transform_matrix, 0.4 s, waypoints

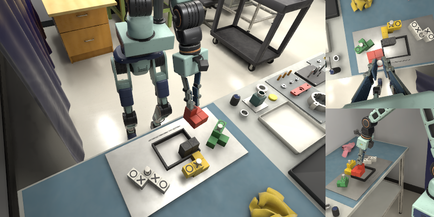R 555 38 1053, 30 8 -95, 24 -97 0, 17. Camera 929 -238 1546, -59 26 -77, 35 94 4
matrix: 0.922 0.245 0.299 0.555 0.232 -0.970 0.078 0.038 0.309 -0.003 -0.951 1.053; gripper: 0.017

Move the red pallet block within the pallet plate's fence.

matrix: 0.915 -0.271 0.298 0.560 -0.260 -0.963 -0.075 0.033 0.308 -0.009 -0.951 1.059; gripper: 0.000
